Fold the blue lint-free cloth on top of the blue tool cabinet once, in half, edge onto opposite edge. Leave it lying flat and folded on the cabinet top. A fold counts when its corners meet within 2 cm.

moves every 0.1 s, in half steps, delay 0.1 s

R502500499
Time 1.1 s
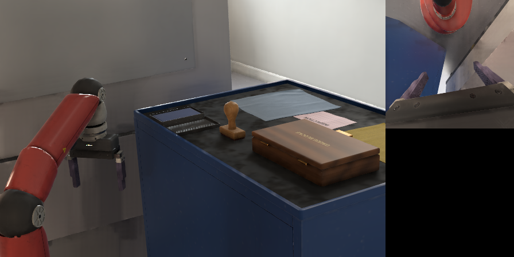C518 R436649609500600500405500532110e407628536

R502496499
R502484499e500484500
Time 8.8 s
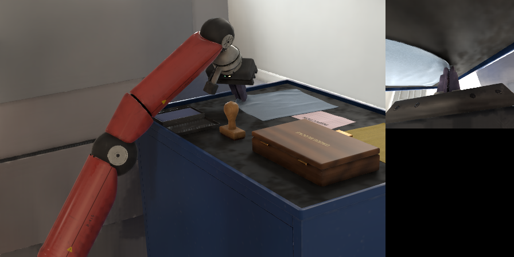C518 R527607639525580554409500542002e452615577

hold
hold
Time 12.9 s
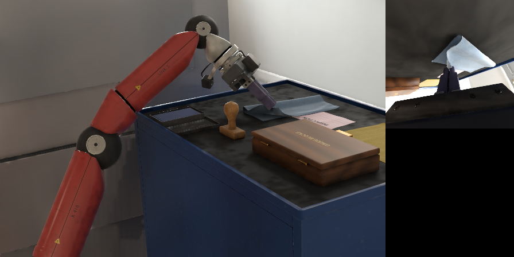C518 R541603602564574480530500595002e442614585

R499510496
R497502499501500502500
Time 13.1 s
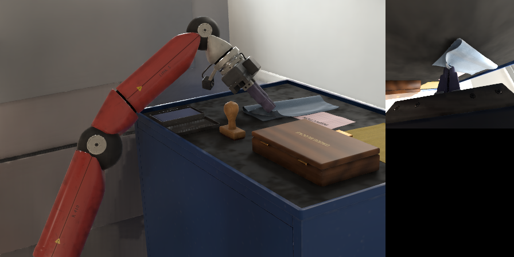C518 R541605602562575479532500595002e443614586

R497498499
hold
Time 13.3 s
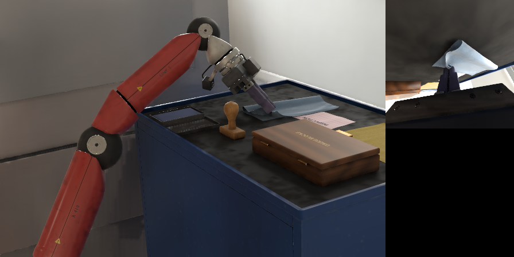C518 R541605602562576479532500595002e443614586

hold
hold
R496500495500500500512
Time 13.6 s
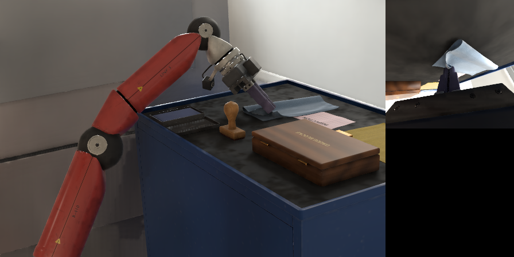C518 R541605602562576480531500595002e443615585

R494500491500500500524
R492500486
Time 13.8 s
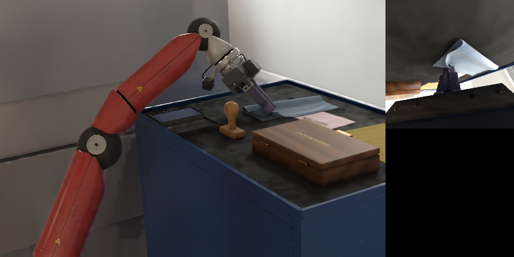C518 R541605602562576479531500595003e442614585

R490500480
R489498478
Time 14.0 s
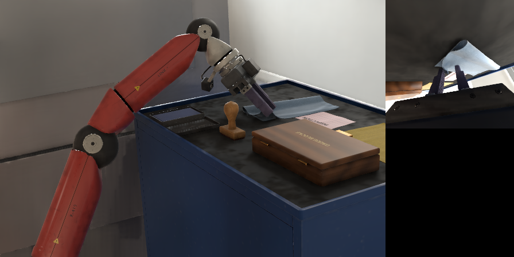C518 R540605600562576480531500595026e440613585

R489498478
R489496477
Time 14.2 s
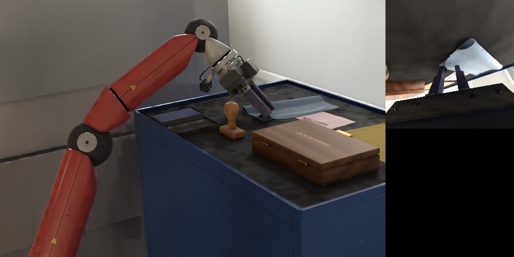C518 R539605598562576480531500595026e438612584

R487494477
R490488480
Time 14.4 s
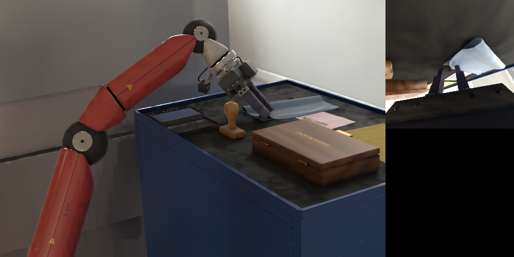C518 R538605596562576480531500595026e435610583

R490484487
R491474493
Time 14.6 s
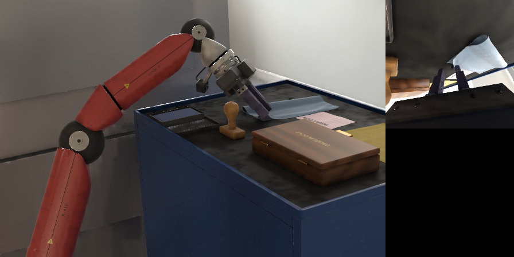C518 R537604594562576479531500595026e434609582

R488466498
R490462506
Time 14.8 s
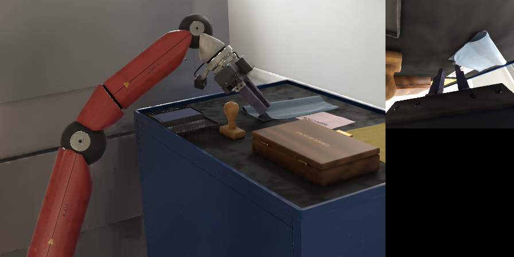C518 R536601594562576480531500595026e435609581

R490464513
R495478509
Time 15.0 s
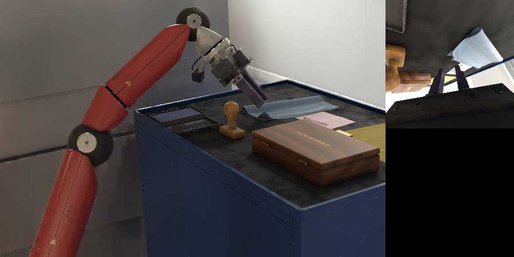C518 R535597595562576479531500595026e439611581

hold
hold
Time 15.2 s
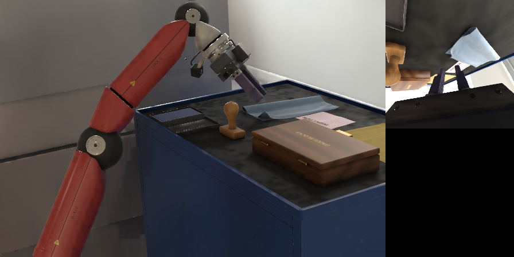C518 R535595596562576479531500595026e443613581

hold
R507500508500500500486
R518504519500500500474
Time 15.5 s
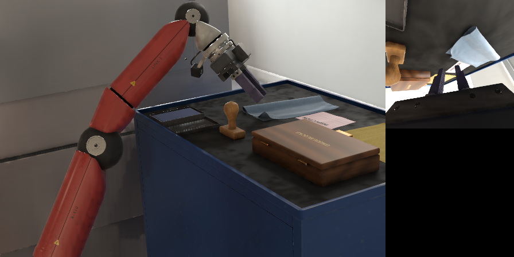C518 R535595596562576479531500595026e444613581

R527516524
R524524523
